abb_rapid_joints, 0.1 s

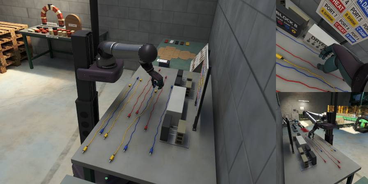R joints 35 78 65 135 46 -81 -59, 406 105 137, 0 0 -100, 98 -20 0, 23, tips 15 28 124, 23 66 126, 6 66 125, -10 40 66, -21 39 60. Torso joints 869. Base. Camera 400 -1215 855, -9 86 -51, 99 13 5
MoveAbsJ [35.5,78.2,65.4,135.0,46.0,-81.1,-58.8], vmax, fine, tool0;
g_MoveTo 23.2;
Set_thumb [15.0,27.7,124.4];
Set_index [23.4,66.0,125.8];
Set_middle [6.0,65.8,125.3];
Set_ring [-10.1,40.2,66.0];
Set_little [-21.3,39.1,59.7];
Set_torso [868.6];
Set_base [0.0,0.0,0.0];

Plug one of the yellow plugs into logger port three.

MoveAbsJ [18.7,85.3,65.4,126.1,48.0,-89.1,-51.9], vmax, fine, tool0;
g_MoveTo 23.3;
Set_thumb [15.1,27.6,124.5];
Set_index [23.5,66.0,125.2];
Set_middle [5.9,65.9,125.3];
Set_ring [-10.2,40.0,66.2];
Set_little [-21.1,38.9,59.6];
Set_base [-0.1,0.0,0.0];
